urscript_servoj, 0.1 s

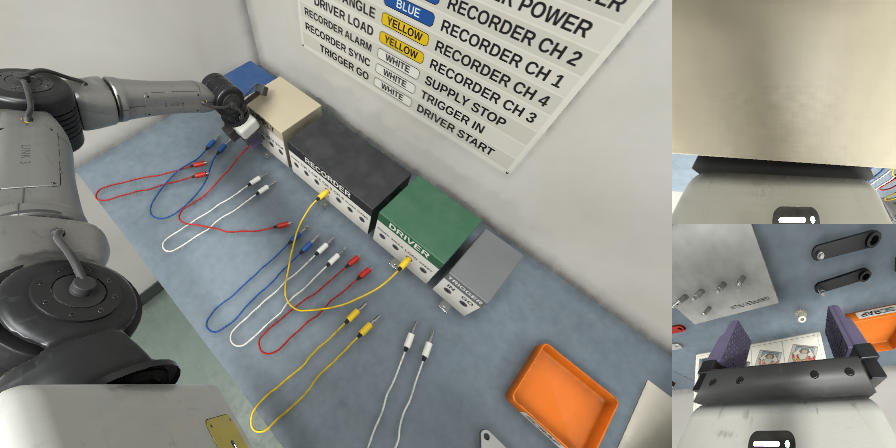R joints 8 84 -23 122 77 -81 35, 355 -446 957, 0 0 -100, 0 100 0, 94. L joints 35 85 -62 82 -91 51 2, 410 659 879, 21 2 -98, 9 -100 0, 12. Torso joints 378. Base. Head 50 62. Camera 201 49 1508, 30 36 -88, 77 -64 0
servoj([0.1440, 1.4611, -0.4013, 2.1364, 1.3387, -1.4160, 0.6122]) # right
rq_move(0) # right
servoj([0.6182, 1.4819, -1.0805, 1.4332, -1.5919, 0.8954, 0.0295]) # left
rq_move(222) # left
set_torso([0.378])
set_base([0.000, 0.000, 0.0000])
set_head([0.8713, 1.0807])

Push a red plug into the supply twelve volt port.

servoj([0.1468, 1.4582, -0.4006, 2.1349, 1.3382, -1.4196, 0.6111]) # right
servoj([0.6197, 1.4766, -1.0797, 1.4290, -1.5978, 0.8937, 0.0327]) # left
rq_move(254) # left
set_base([0.000, 0.000, -0.0001])
